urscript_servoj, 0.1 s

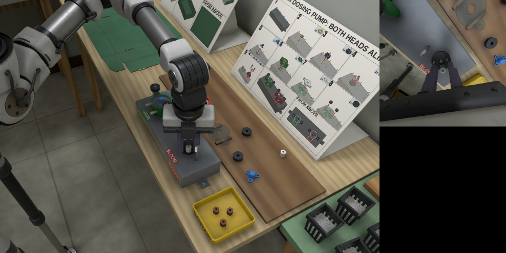R joints -37 105 89 126 78 82 -149, 587 -171 77, 0 0 -100, 88 -48 0, 24. Torso joints 631. Base. Camera 350 -630 706, 32 60 -73, 89 -46 0
servoj([-0.6544, 1.8273, 1.5594, 2.1967, 1.3542, 1.4330, -2.6029])
rq_move(199)
set_torso([0.631])
set_base([0.000, 0.000, 0.0000])

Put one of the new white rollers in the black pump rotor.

servoj([-0.6547, 1.8264, 1.5598, 2.1968, 1.3548, 1.4320, -2.6024])
rq_move(190)
